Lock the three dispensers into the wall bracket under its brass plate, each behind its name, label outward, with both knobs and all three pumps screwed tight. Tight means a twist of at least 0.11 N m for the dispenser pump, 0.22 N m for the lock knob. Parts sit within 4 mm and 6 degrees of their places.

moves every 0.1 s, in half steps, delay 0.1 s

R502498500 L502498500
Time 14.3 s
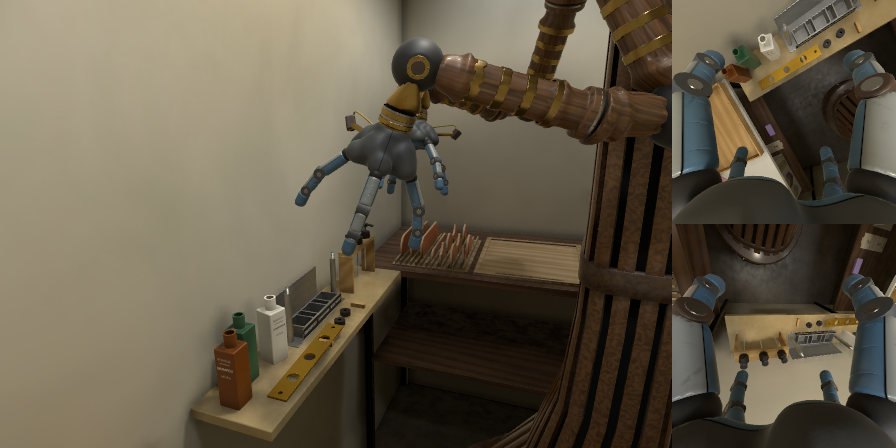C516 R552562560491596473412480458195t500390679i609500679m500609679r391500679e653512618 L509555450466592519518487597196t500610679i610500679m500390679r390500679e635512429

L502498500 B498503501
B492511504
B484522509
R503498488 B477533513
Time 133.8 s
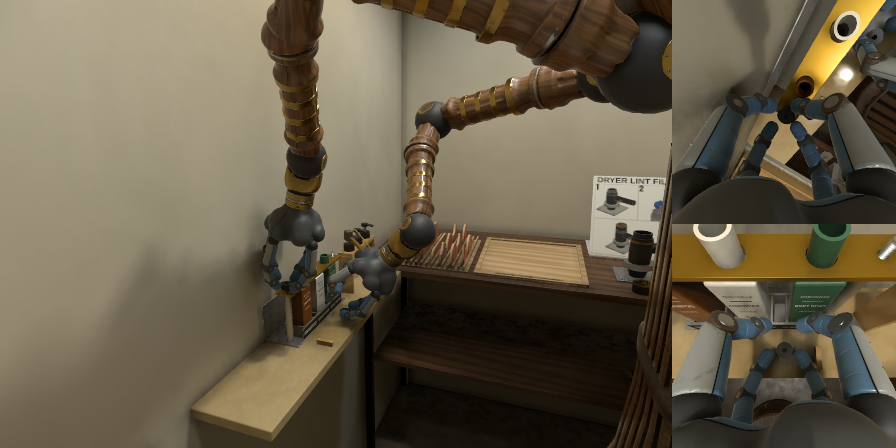C516 R500628522437572529575549544054t500463678i537500679m500537679r463500679e572519583 L469598488478597510564507577034t500527679i527500679m500474679r473500679e496456408

R496506502
hold
hold
Rt500504501i495500500m500495500r506500500
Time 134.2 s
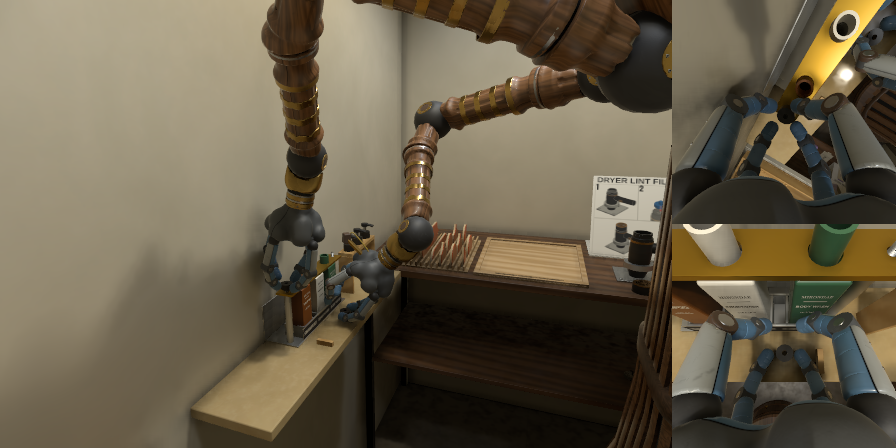C516 R499629522437572528575549544054t500463678i537500679m500537679r463500679e571519583 L469598488478597510564507577034t500527679i527500679m500474679r473500679e496456408

Rt500510501i489500500m500489500r511500500
Rt500511500i488500500m500489500r511500500
Rt500503498i495500498m500496498r505500498
Rt500501497i495500496m499494495r507501495
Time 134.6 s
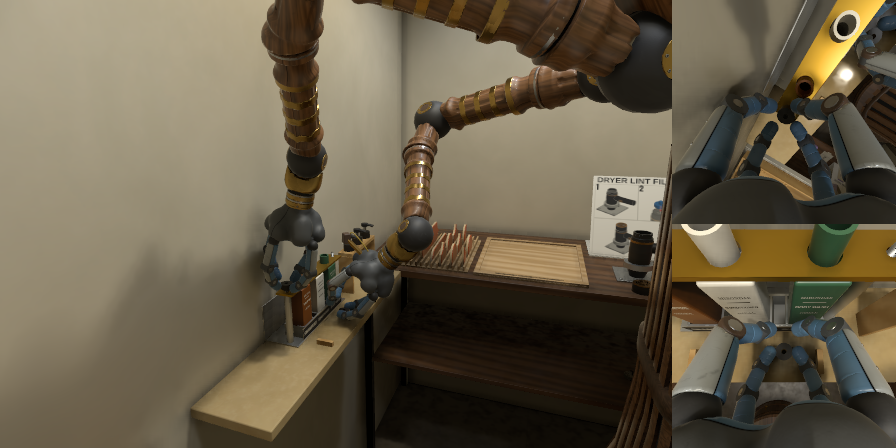C516 R499629522437572528575549544037t500473679i527500679m501530680r471498680e571519583 L469598488478597510564507577034t500527679i527500679m500474679r473500679e496456408

Rt500503497i493500495m498490494r510502494
Rt500504498
Ri496500498
hold
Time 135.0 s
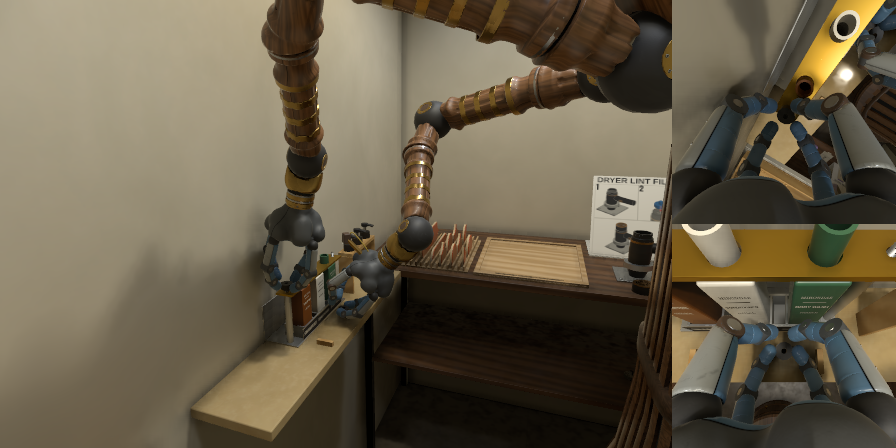C516 R499629522437572528575549544031t500476675i520500674m503527676r474496677e571519583 L469598488478597510564507577034t500527679i527500679m500474679r473500679e496456408

Rm497493497
hold
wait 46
R513476494
R523448492
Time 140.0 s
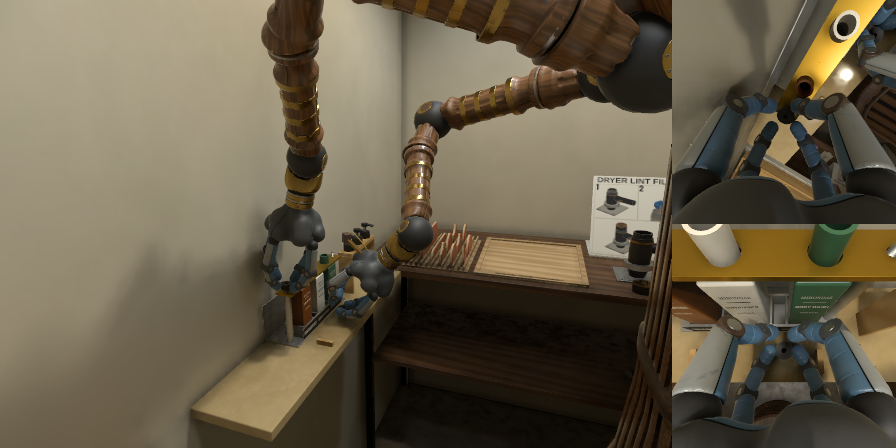C516 R500629522437572528575549544031t500476675i520500674m504526676r475496676e571519583 L469598488478597510564507577034t500527679i527500679m500474679r473500679e496456408

R521418497e505446520
R513398505e506428524
R509388509500500500500e512418527
R506386513e515416524
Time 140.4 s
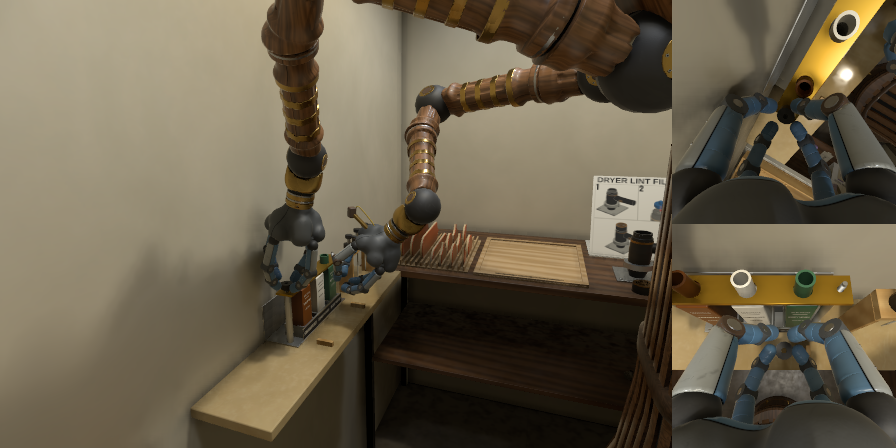C516 R504607522436572528575549544031t500476675i520500674m504526676r475496676e574504589 L469598488478597510564507577034t500527679i527500679m500474679r473500679e496456408

R500386520500498500500e523410527 Le497508503
R492394530e534410531
R470424555500494500500e546422534
R449462578500492500500e551446536
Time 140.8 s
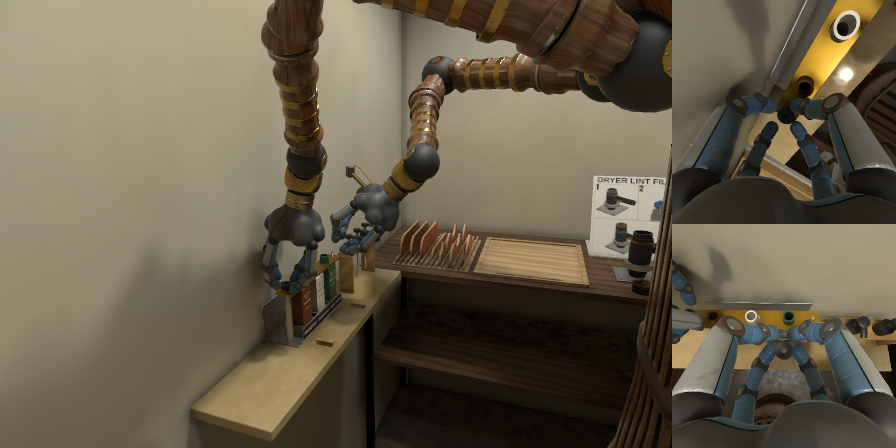C516 R501586530436572526574549546031t500476675i520500674m504526676r475496676e581485595 L469598488478597510564507577034t500527679i527500679m500474679r473500679e496456408

R453502585501492502500e545478532
R471532577501492502500
R489544549
R502540523498498501500
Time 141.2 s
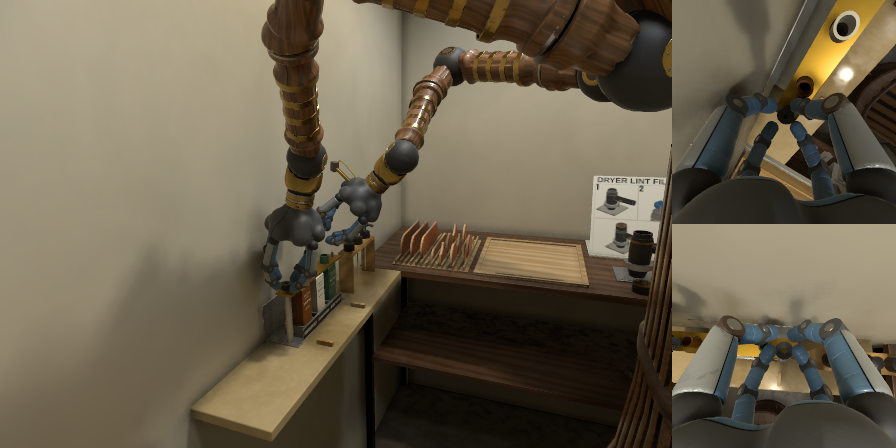C516 R493590545435572523572549550031t500476675i520500674m504526676r475496676e589484601 L469599488478597510564507577034t500527679i527500679m500474679r473500679e496456408

R506522504
R506508499
hold
hold
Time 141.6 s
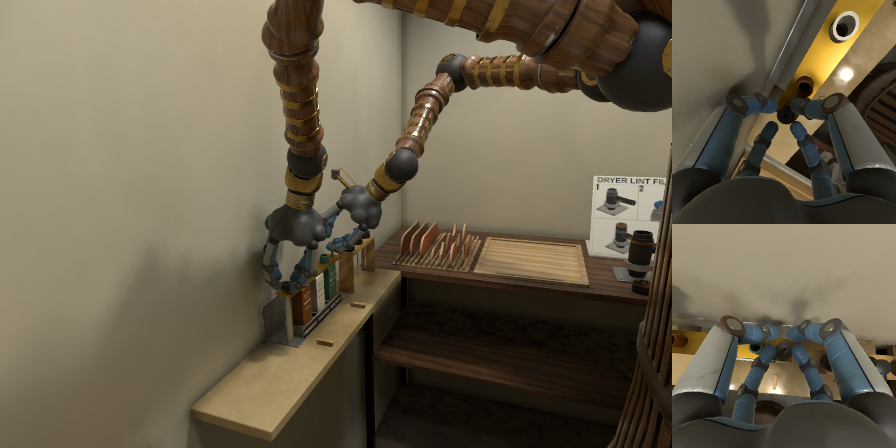C516 R494594546434572523571549550031t500476675i520500674m504526676r475496676e590487602 L469598488477597510564507577034t500527679i527500679m500474679r473500679e496455408

hold
hold
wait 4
R498502501500500496500
R495506502499500492500
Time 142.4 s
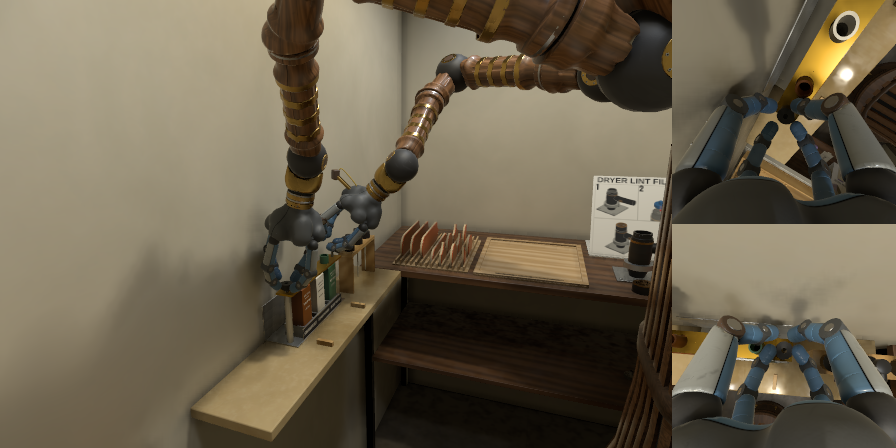C516 R493594546435573523572548550031t500476675i520500674m504526676r475496676e590486602 L469598488477597510564507577034t500527679i527500679m500474679r473500679e496456408

R494506501498500495500
R499508498
R502510499499500498500
R502508499
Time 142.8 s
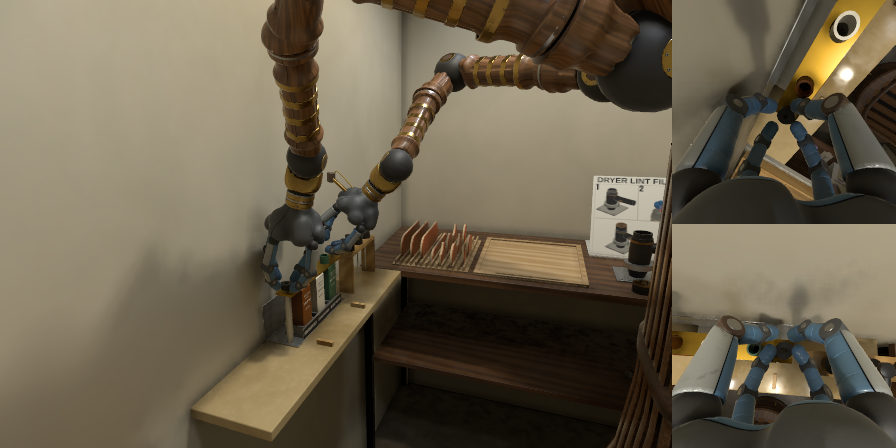C516 R492596547437575522573547549030t500476675i520500674m505525676r475495676e589486601 L469598488478597510564507577034t500527679i527500679m500474679r473500679e496456408

R504510498e490504493
R504510498m495495498e494508496
Re497506499
hold
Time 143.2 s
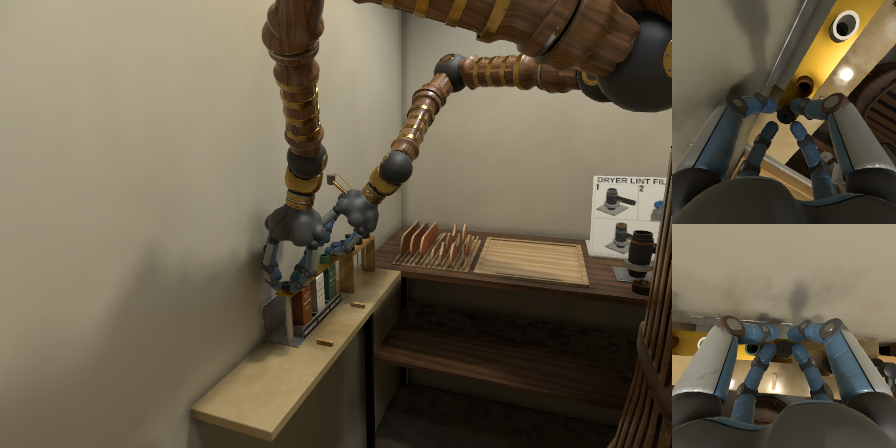C516 R493598547438575521574547549029t500476675i520500674m504525676r475494676e589487601 L469598488478597510564507577034t500527679i527500679m500474679r473500679e496456408

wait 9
Rr506504497
Rt500497501i504500501m496498499r502504498
Rt500492503i510500504m496505502r495504501
Rt500489504i514500505m496509503r491504503
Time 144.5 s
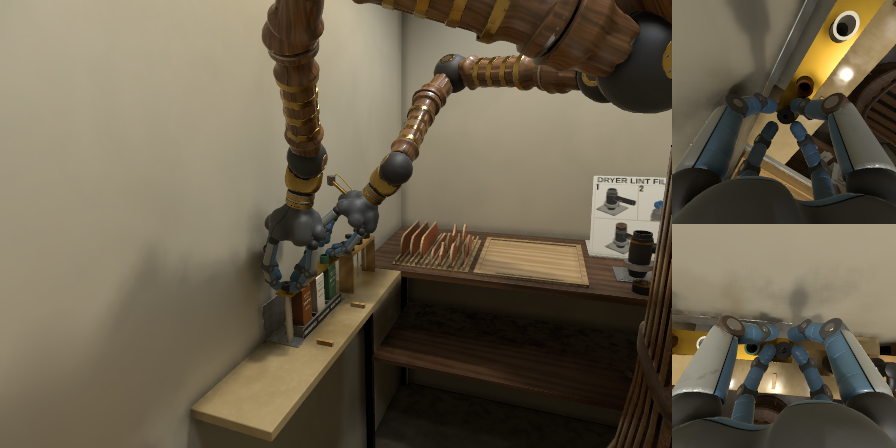C516 R493598547438575522573547549034t500473676i523500675m503526676r473495676e589487601 L469598488478597510564507577034t500527679i527500679m500474679r473500679e496456408

Ri512500504m497510503r491504503
Rt500496501m498508502r492504502
R501498497m499503501r497502501
Rr500501500
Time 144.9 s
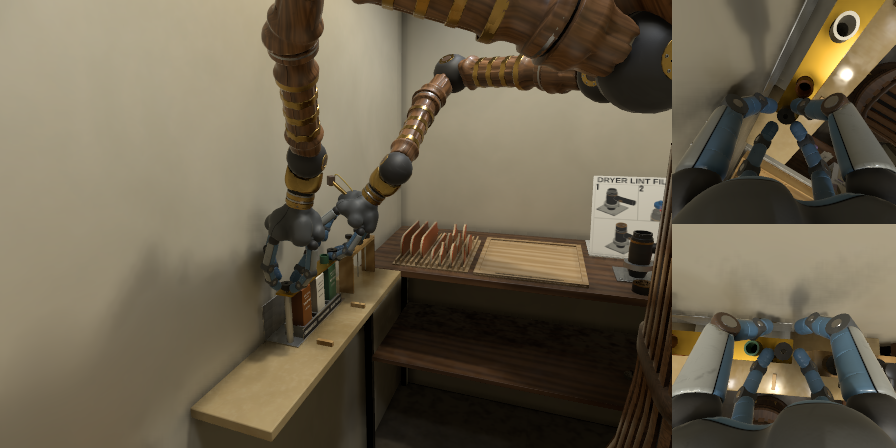C516 R492598547438575522573547549051t500465679i535500679m500536679r465500679e589487601 L469598488478597510564507577034t500527679i527500679m500474679r473500679e496456408

R503494497m500499500
R505484498
R509472496502498499500t500503500i498500500m500496500r503500500
R522468490508488494500t500505500i495500500m500494500r505500500
R536474484517476488500t500505500r505500500
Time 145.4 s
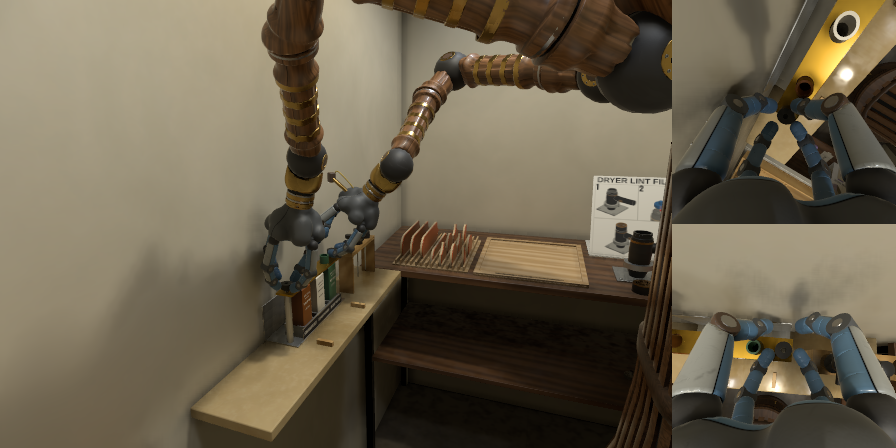C516 R494594546438575521573546551048t500467679i534500679m500534679r466500679e589482601 L469598488478597510564507577034t500527679i527500679m500474679r473500679e496456408

R538484483528462483500t500505500i495500500m500494500r506500500
R532494483536450477500t500504500i495500500r505500500e476444471
R521500488539446474500t500503499i495500498m500494498r505500498e480456476
R508502494536444473500t500501500i498500500m500498500r502500500e480462474
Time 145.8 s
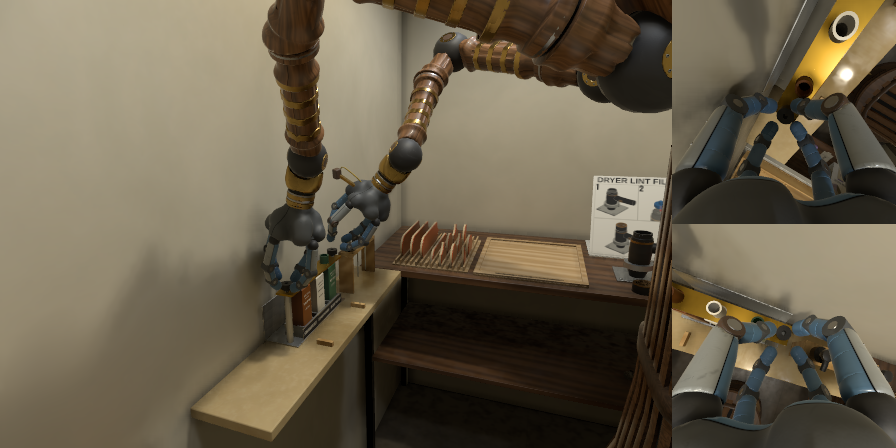C516 R501591543442579520556521580035t500473679i528500679m500528679r472500679e586469596 L469598488478597510564507577034t500527679i527500679m500474679r473500679e496456408

R502502499534444474500i499500500
R502500499532442474500e473448459
R502500499531442475500m500501500e481460467
R502500499529442476500
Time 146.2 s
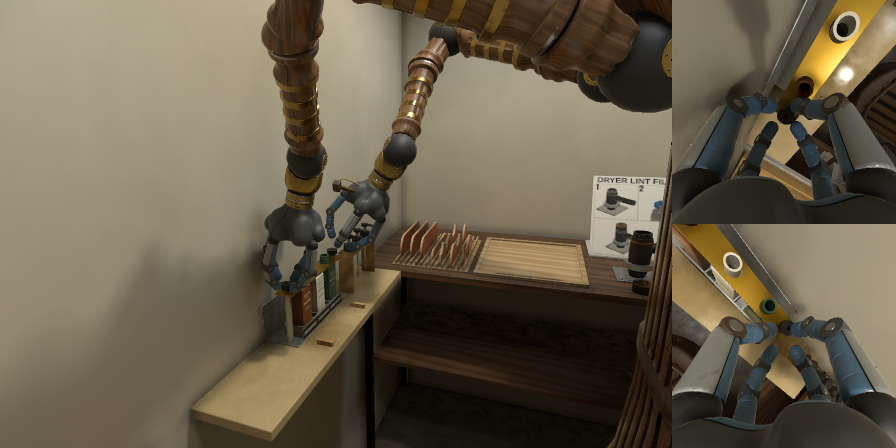C516 R502593542450585518517490598034t500473679i527500679m500526679r473500679e582459589 L469598488478597510564507577034t500527679i527500679m500474679r473500679e496456408

R500500500530440478500
R500500500530438478500
R500500500529438476500
R499500498526438475500e462446421
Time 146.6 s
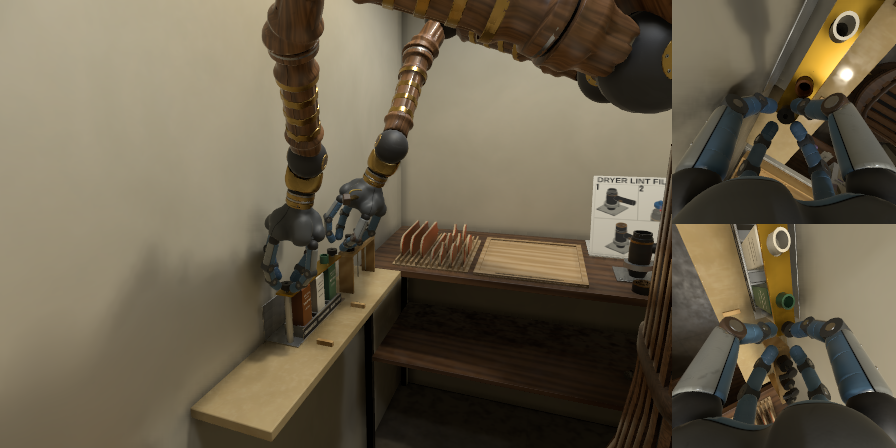C516 R502593543457589516469469590034t500473679i527500679m500527679r473500679e576447577 L469598488478597510564507577034t500527679i527500679m500474679r473500679e496456408

R499500498523440479500
R500500500521442479500e478476451
R503500501520444480500e488494477
R503502501518444481500e491502491
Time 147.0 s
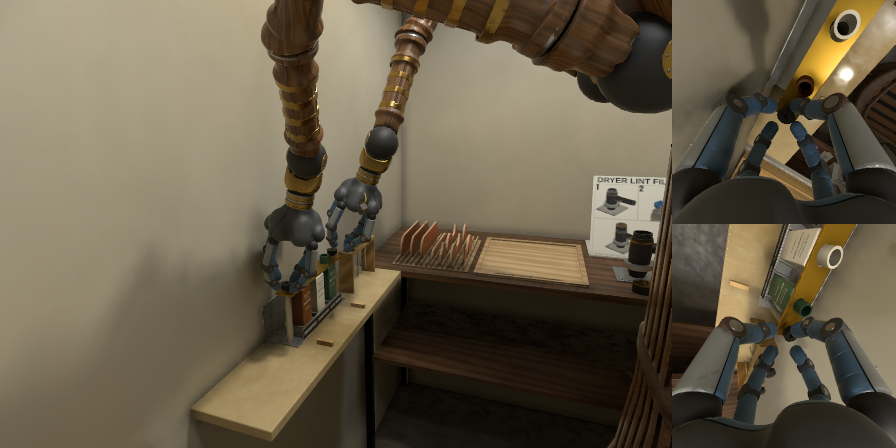C516 R501594542465593514428464559034t500473679i527500679m500527679r473500679e572440566 L469598488478597510564507577034t500527679i527500679m500474679r473500679e496456408

R502502504516444482500e491506495
R497502503515446485500e491512500
R494502501513448485500e498524521
R486502504513450485500e506544543
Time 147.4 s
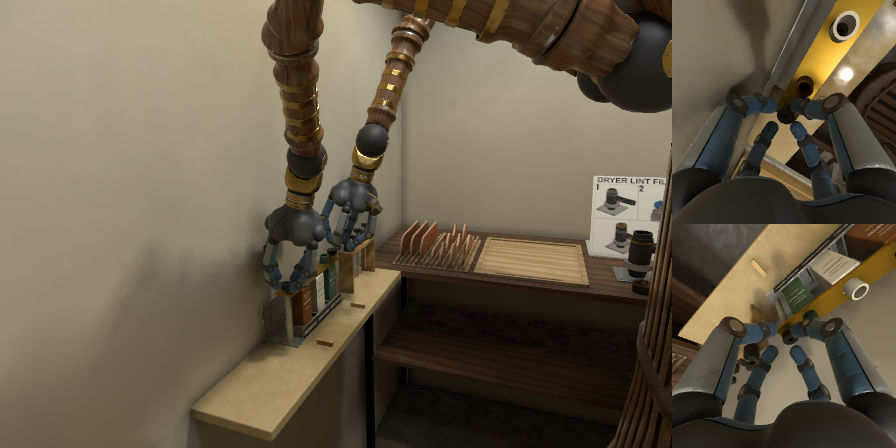C516 R501594543471595512407469520034t500473679i527500679m500527679r473500679e571442568 L469598488478597510564507577034t500527679i527500679m500474679r473500679e496456408

R477500512511452486500e510560557
R472504515508458488500e508570558
R479514512506472493500e504570549
R491522504503486497500e500562535
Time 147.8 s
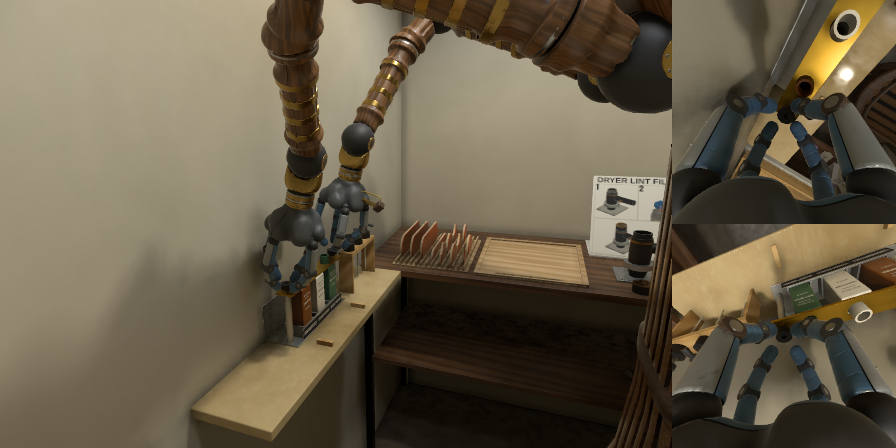C516 R495596545478597510403479486034t500473679i527500679m500527679r473500679e573454579 L469598488477597510564507577034t500527679i527500679m500474679r473500679e496456408

R497514499e499538518
hold
R504498498501500502500
R504498498
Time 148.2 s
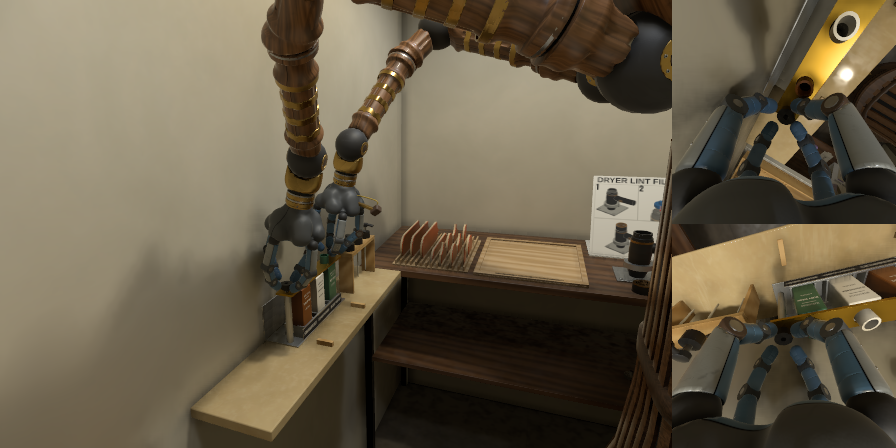C516 R495598546478597510404480482034t500473679i527500679m500527679r473500679e574458581 L469598488477597510564507577034t500527679i527500679m500474679r473500679e496456408

hold
Rt500504500i497500501m500496500r504500500 Lt500496500i497500500m500504500r504500500
Rt500505500i496500501m500494500r506500500e500516509 Lt500494500i495500500m500506500r506500500e493516494
R502498499t500505500i495500500 Lt500494500i495500500
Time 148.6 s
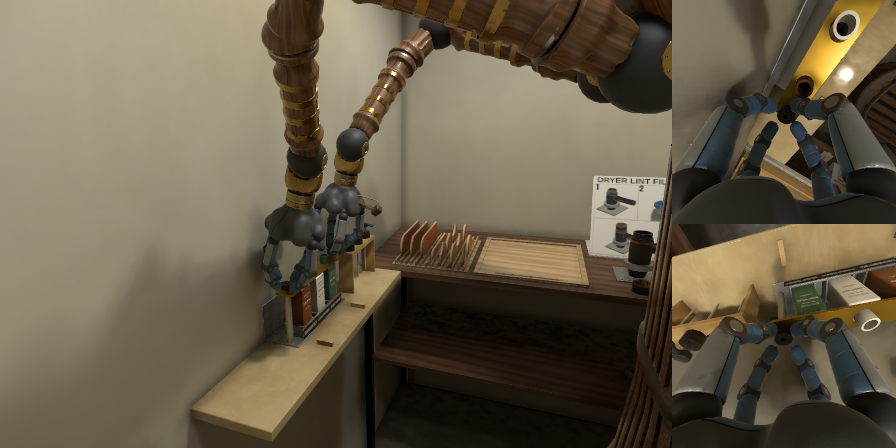C516 R495598546478597510404480482031t500475679i526500679m500526679r475500679e574458582 L469598488478597510564507577031t500525679i526500679m500475679r474500679e496456408

Rt500500499i494500499m500494499r505500499e502518510 Lt500499500i495500500m500505500r506500500
Rt500505497i492500496m500494496r506500496 L502498499500500500500t500496498i496500498m500505498r506500497
Rt500510494i487500492m500489493r512500493 Lt500491495i490500494m500511494r513500493
Ri487500492m500490493 Lt500488493i487500492m500514491r516500490e494514496
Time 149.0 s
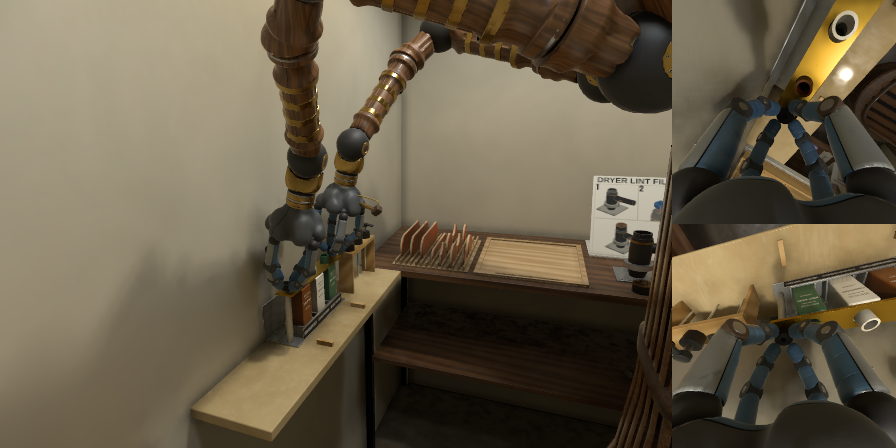C516 R495598546478597510404480482021t500477678i522500679m500518677r481500678e575460583 L470598488478597510564507577023t500523680i520500678m500480679r478500680e496457407

R500498500500496500500t500510495i487500492m500493496e501514508 L500498500502498499500t500489494i491500495m500511493r513500492
R499500498498504501500t500511495i485500492m500493497r509499496e506532519 L500500500500504500500t500489494i492500495m499512493r515501492e489530481
R501500497491536504500t500512494i483500491m501492496r510499495e520570546 L502500499491536504500t500488494i490500494m499513493r517501491e486542469
R500500500484570507500i482500490m500490495r511498494e524580548 L499500498484568507500t500487493i489501493m499513493r518501490
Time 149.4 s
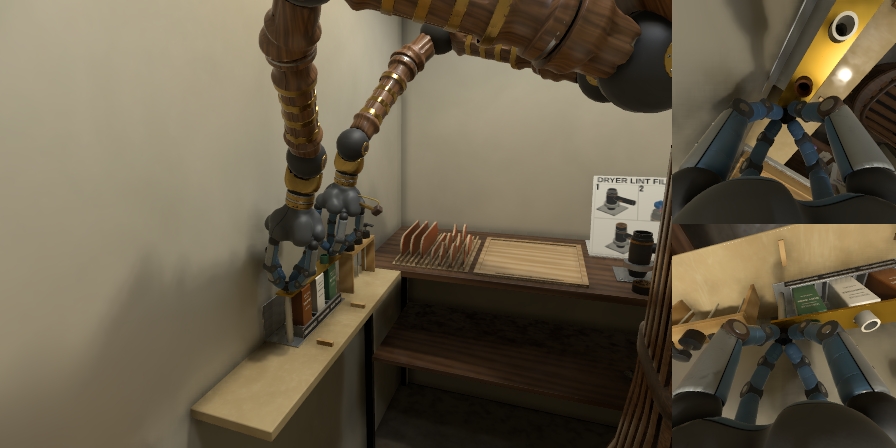C516 R495598546478597510403479487017t500478678i522500678m500515675r484501676e577466588 L470598488478597510567508573019t500521679i516499675m500482677r479500678e494462403

R500502500480586509500r510497495 L500500500482584508500t500488494i490501494m499510495r516500491
R499502498478590510500i482500490m500490494e507540516 L501500497480590509500t500487493i488501493r518500490
R498502496478592510500 L501500497480592509500i488502493r519501489
R499504498478594510500m500489493r512499493 L498500496478592510500i488503493m500509495
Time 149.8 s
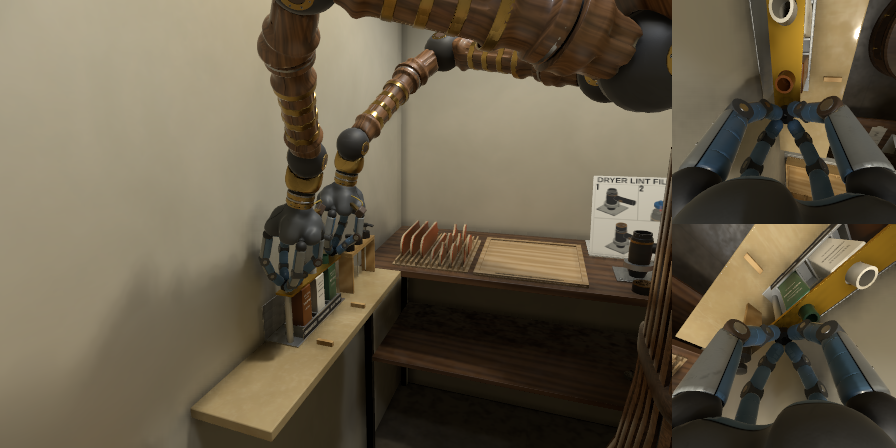C516 R495598546478597510417476550014t500478678i518500676m500512674r484501676e580474593 L470598489478597510597520517016t500520678i515498675m500484676r479500679e494461403

R497504499479594512500 L498500496478592510500
R495504498479590512500m499499499 L498502496478590510500e494520492
R495504498479588512500 L497502497478588510500
R493504499479588512500i486500492r511496494 L497504497480586509500t500489494i489501494m500511493r514500493
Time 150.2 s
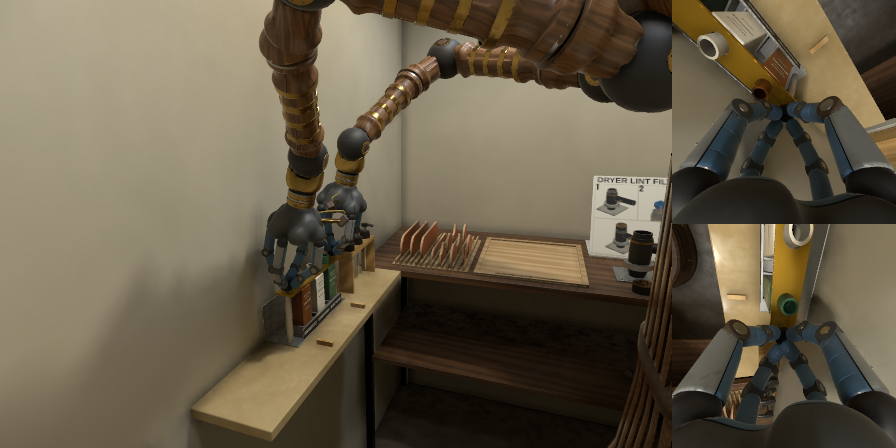C516 R496598546479597510471483594006t500480678i518500677m501505669r485504675e582479595 L470598489478597510582524448011t500519678i516498675m500489674r483499676e494462402

R494504501479588512500t500505497i492500495m499506503r506496498 L495504498480588509500t500494496i495502497m500500499r508500495
R494504501479588512500t500496501i502500500m499515507r496496502 L495504498478588510500t500502500i505502502m501488505r498500500
R494504501486564508500t500489504i513501505m500520509r490496504 L495504498484562507500t500508502i510503504m501480508r491500502e497510503
R496502500494526505500t500488505m500516507r489496504 L495502498t500508502i511503505r490500503e494520492
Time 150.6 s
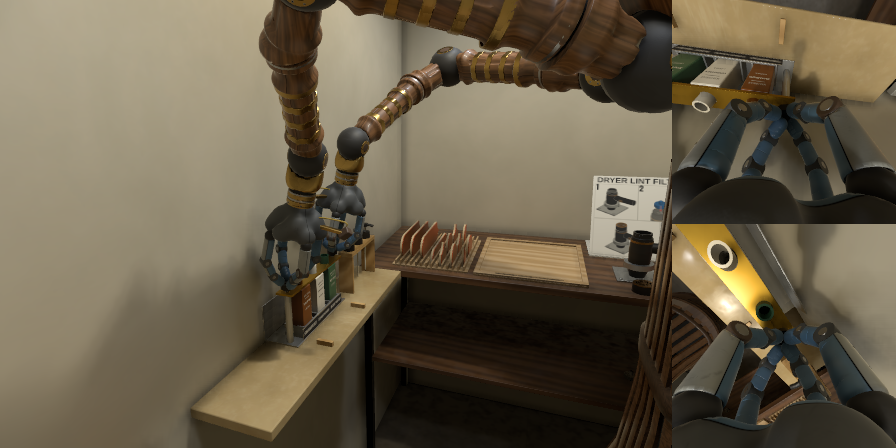C516 R495598546479597510534498594011t500482675i516500675m500513673r482505676e584484597 L470598488478597510532517407014t500520677i517498675m500487674r483500676e494461403

R498502496504476500500m500515506r490495504 L498502496504476498500t500507501i512503505r492500502e484554465
R500502496515432495500t500498501m501508503r491494503 L502502495515434493500t500503500i512503505e482568455
R501498493521412493500m500502500r496496501 L502500495521412493500t500500499i506501502r499500500
R505494496522408490500m500499500r501499500 L504496498521406493500t500499500i500499500
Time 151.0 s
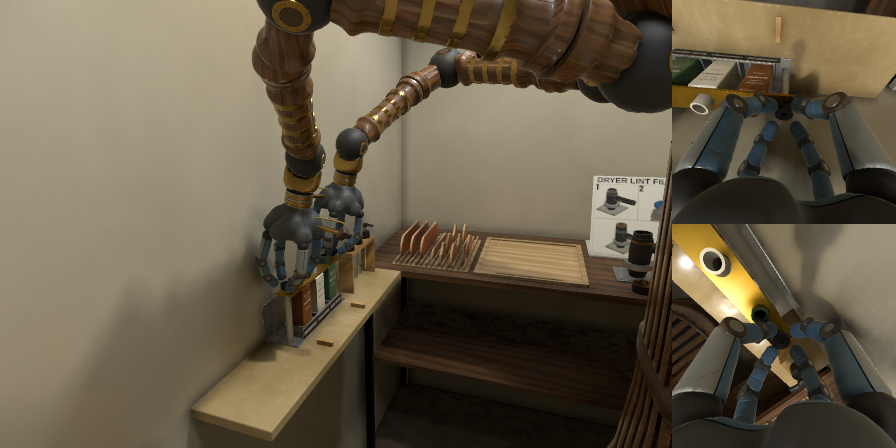C516 R494598546478597510507492599035t500473679i526500679m500528679r471499680e583481596 L469598488479597510557520420035t500528679i529501680m500474679r473500679e492470395

R506494499520408491500m500499500r503501499 L504496500521406493500i497499499
R503498503520410491500 L504498500522408490500
R501500502520410491500 L504498500522408490500
R502500499522408490500 L502500499520408491500
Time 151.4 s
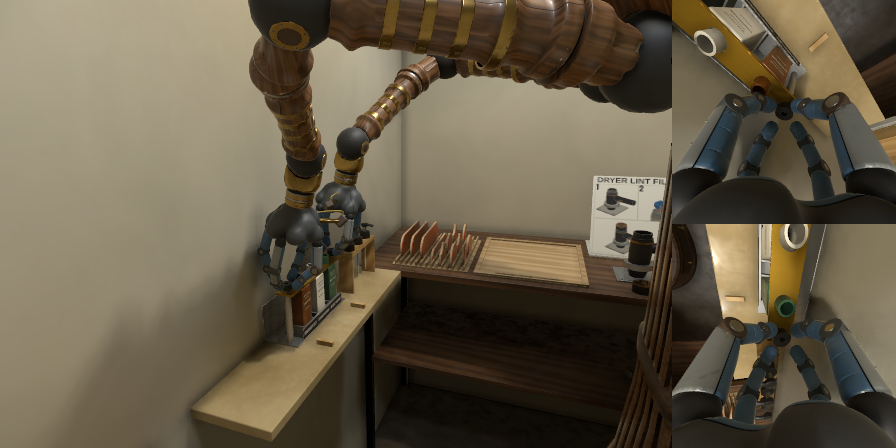C516 R495598546478597510441479578034t500473679i526500679m500527679r473500679e581475594 L469598488478597510595523481034t500527679i528500679m500474679r473500679e491474392

R501498497522408490500 L501500497520408491500
R501498497520408491500t500505500i496500500m500496500r504500500 L502498499521408493500t500496500i495500499m500503500r504500500
R502500499520408491500t500506500i495500500m500495500r505500500 L504500498521410493500t500495500i494500499m500504500r505500500
R503500501520414491500t500501500i495500500m500495500r505500500 L504502500521414493500t500495500m500505500r505500500
